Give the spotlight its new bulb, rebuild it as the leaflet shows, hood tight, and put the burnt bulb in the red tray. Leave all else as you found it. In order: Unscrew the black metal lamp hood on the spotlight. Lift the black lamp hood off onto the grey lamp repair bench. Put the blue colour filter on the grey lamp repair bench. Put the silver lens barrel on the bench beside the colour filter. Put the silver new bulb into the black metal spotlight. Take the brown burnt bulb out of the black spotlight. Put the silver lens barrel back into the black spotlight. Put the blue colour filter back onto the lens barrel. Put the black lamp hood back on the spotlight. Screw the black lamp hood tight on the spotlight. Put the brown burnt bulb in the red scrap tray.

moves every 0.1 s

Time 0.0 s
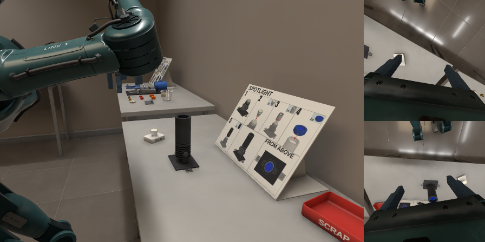C518 R461525423500600500445500583110e479500356 L423548515500600500445500583110e350510528

hold
B504497495
B513491483
B525482467
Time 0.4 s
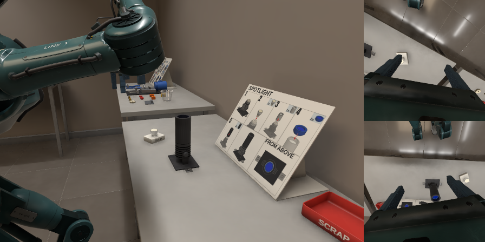C518 R465525419500600500448500585110e480500354 L430548513501600500447501585110e356510528

B535474454
B540470447
B540470446
B536474452
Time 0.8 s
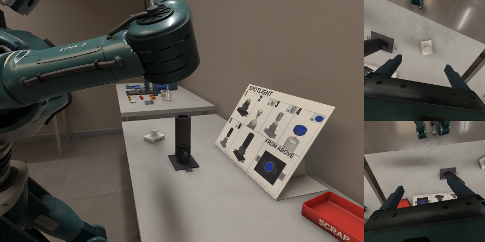C518 R490525400500600500462500592110e493500334 L470548498500600500462500592110e396510525

B528480464
B516489479
hold
hold
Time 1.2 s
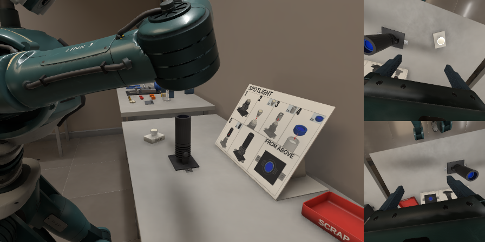C518 R497525393500600500467500594110e498500324 L483548492500600500467500594110e416510522

hold
hold
hold
hold
hold
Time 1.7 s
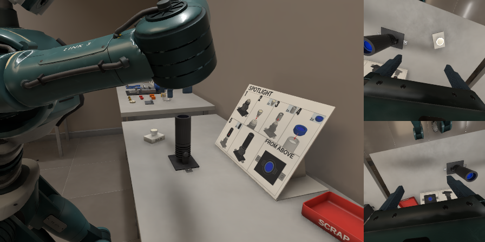C518 R497525393500600500467500594110e498500324 L482548492500600500466500594110e415510522

L503501494500500500474
L506501487
L508502481
L509502478
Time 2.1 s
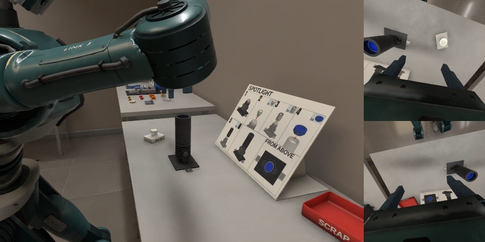C518 R497525393500600500467500594110e498500324 L484548487500600500467500594087e419510521

L510503475
L510504473
L510504472
L511504472
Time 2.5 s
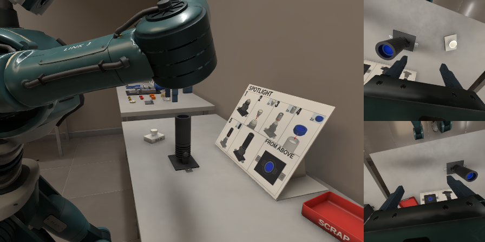C518 R497525393500600500467500594110e498500324 L489550476500600500466500594084e427510516

L512505472
L513505471
L512503472
L511503473
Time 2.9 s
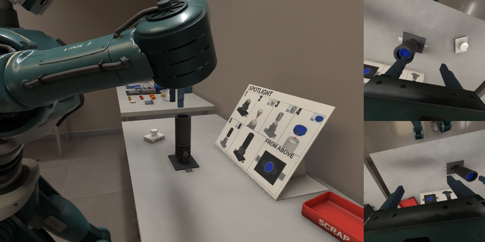C518 R497525393500600500467500594110e498500324 L494552463500600500466500594084e436510509

L510503476
L509503478
L508502481
L507502484
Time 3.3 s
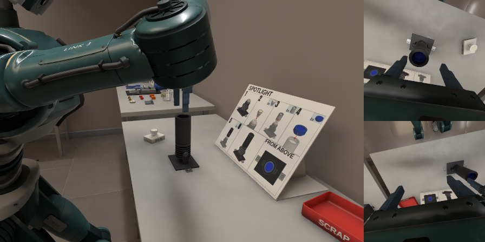C518 R497525393500600500467500594110e498500324 L498553454500600500466500594084e443511503

L504501491500501500500
hold
hold
hold
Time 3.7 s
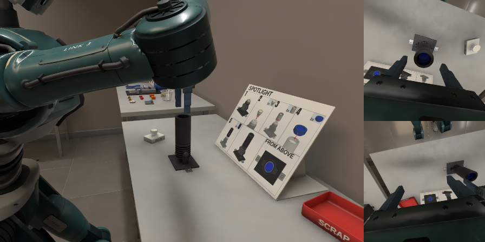C518 R497525393500600500467500594110e498500324 L499553451500600500467500594084e444511501

hold
L500507500500500500486
L500515500
L500521500
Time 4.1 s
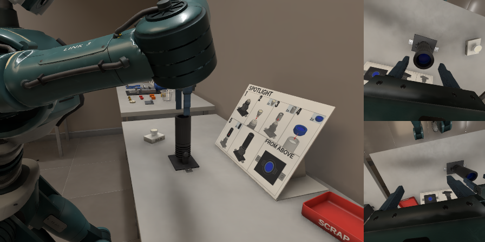C518 R497525393500600500467500594110e498500324 L499556451500600500467500594071e444512501

L501523499
L501524499
L501523499
L501520500
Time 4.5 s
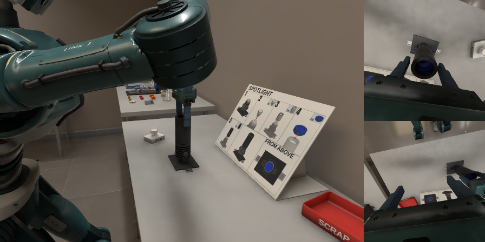C518 R497525393500600500467500594110e498500324 L500567451500600500467500594070e444517501

L501516500
L500508501
Le499498501
L500500500
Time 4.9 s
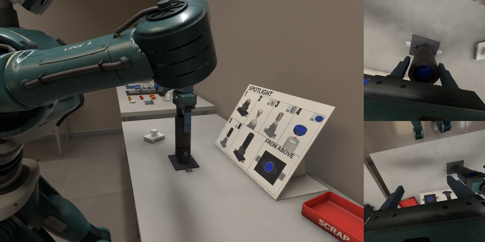C518 R497525393500600500467500594110e498500324 L500571451500600500467500594070e444519501

hold
hold
hold
L500500499500500500486
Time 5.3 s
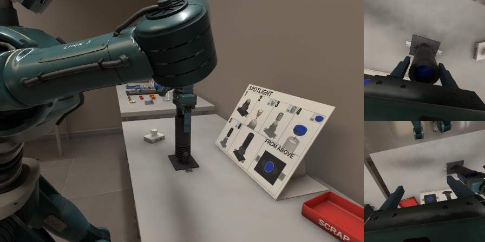C518 R497525393500600500467500594110e498500324 L500571451500600500467500594070e444518501

L500500499500500500460
L500500499500500500460
L500500499500500500460
L500500499500500500490
L500500499500500500490
L500500499500500500490
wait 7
L500500500
hold
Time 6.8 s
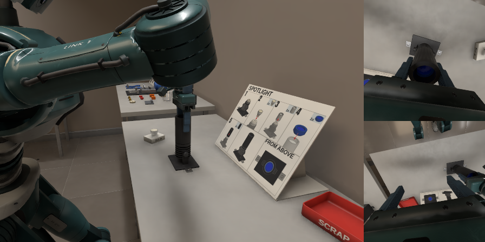C518 R497525393500600500467500594110e498500324 L500571451500600500467500594058e444518501

hold
L500500500500495500500
L500500500500487500500
L500500500500481500500
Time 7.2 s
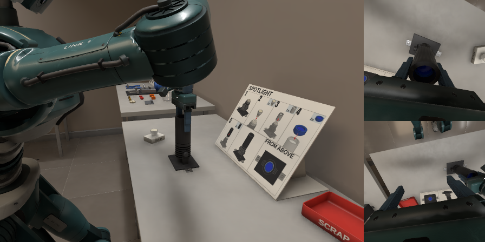C518 R497525393500600500467500594110e498500324 L500571451500600500456500590058e444518501

L500500500500479500500
L500500500500478500500
L500500500500479500500
L500500500500479500500
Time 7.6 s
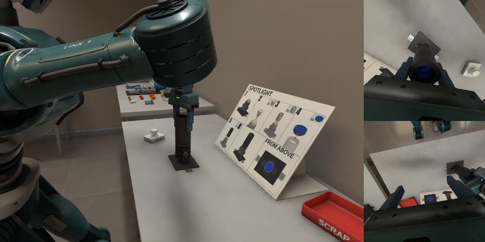C518 R497525393500600500467500594110e498500324 L500571451500600500430500572058e444519501

L500500500500479500500
L500500500500480500500
L500500500500480500500
L500500499500480500500
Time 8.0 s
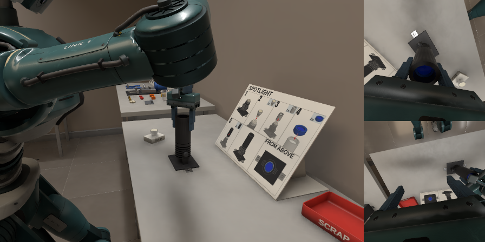C518 R497525393500600500467500594110e498500324 L500571451500600500412500547058e444519501

L500500499500480500500
L500500500500480500500
L500500500500481500500
L500500500500488500500
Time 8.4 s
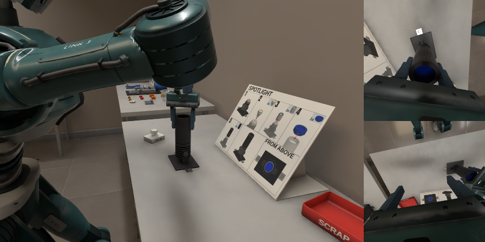C518 R497525393500600500467500594110e498500324 L500571451500600500402500520058e444519501

hold
hold
L500500499500497500500
L500500499500478500500
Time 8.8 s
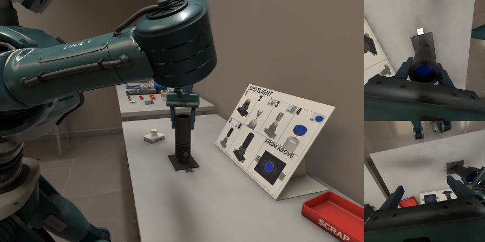C518 R497525393500600500467500594110e498500324 L500571451500600500401500512058e444519501

L500500500500457500500
L500500500500448500500
L500500500500447500500
L500500500500446500500
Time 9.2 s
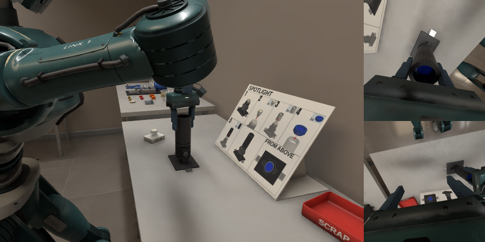C518 R497525393500600500467500594110e498500324 L500571451500600500420500439058e444520501

L500500499500446500500
L500500500500446500500
L500500500500447500500
L500500500500447500500
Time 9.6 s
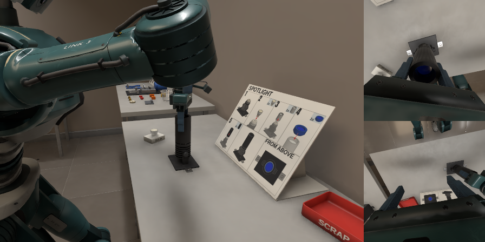C518 R497525393500600500467500594110e498500324 L500571451500600500489500401058e444521501

L500500500500446500500
L500500499500446500500
L500500499500446500500
L500500500500446500500
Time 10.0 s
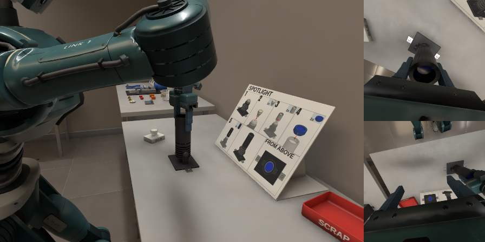C518 R497525393500600500467500594110e498500324 L500571451500600500565500424058e444523501

L500500500500446500500
L500500500500447500500
L500500500500447500500
L500500500500446500500
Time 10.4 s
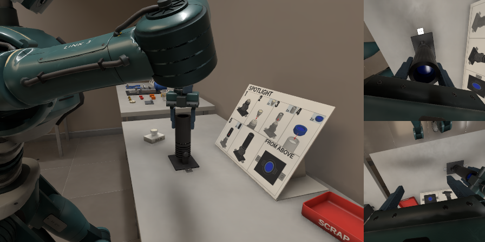C518 R497525393500600500467500594110e498500324 L500571451500600500600500495058e444524501

L500500500500450500500
L500500500500469500500
L500500500500489500500
hold
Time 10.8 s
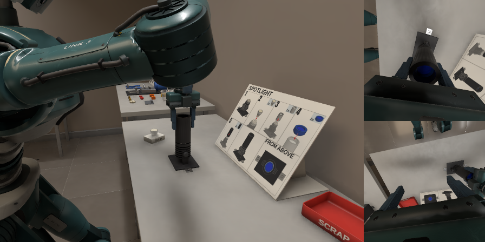C518 R497525393500600500467500594110e498500324 L500570451500600500594500533058e444525500

hold
L500499500
L500498500
hold
hold
L500500500500500500515
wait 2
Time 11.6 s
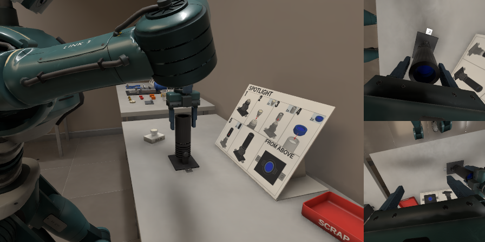C518 R497525393500600500467500594110e498500324 L500570451500600500594500533073e444525500

hold
hold
hold
L500500500500511500500
L500500500500535500500
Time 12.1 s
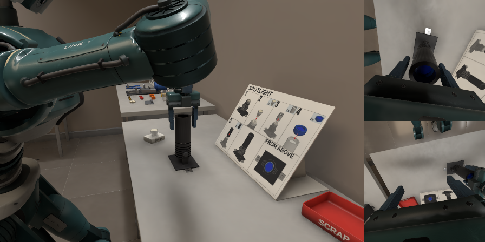C518 R497525393500600500467500594110e498500324 L500570451500600500598500519073e444525500

L500500500500553500500
L500500500500558500500
L500500501500559500500
L500500501500559500500
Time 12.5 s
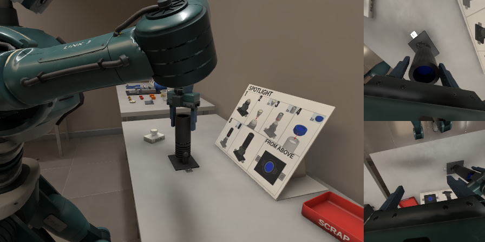C518 R497525393500600500467500594110e498500324 L500570451500600500578500437073e444523501

L500500500500559500500
L500500500500559500500
L500500500500559500500
L500500500500559500500
